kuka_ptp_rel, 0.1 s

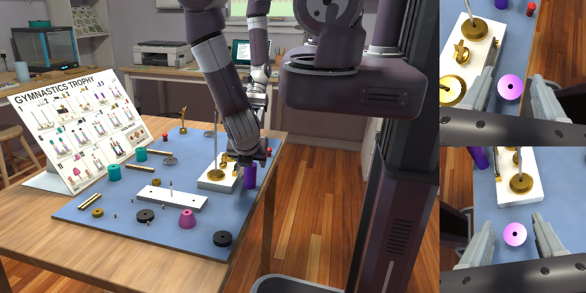R joints 35 51 42 96 65 40 -13, 283 -184 103, 1 71 -71, 100 0 0, 54. L joints 0 36 79 89 116 52 -32, 216 31 90, 6 -71 -70, -100 -8 0, 54. Torso joints 807. Base. Camera 40 790 471, 30 -86 -40, -94 -33 0

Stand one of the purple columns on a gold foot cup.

L: PTP_REL {A1 0.36, A2 0.97, A3 -0.05, A4 -0.96, A5 -0.30, A6 -0.15, A7 -0.04}
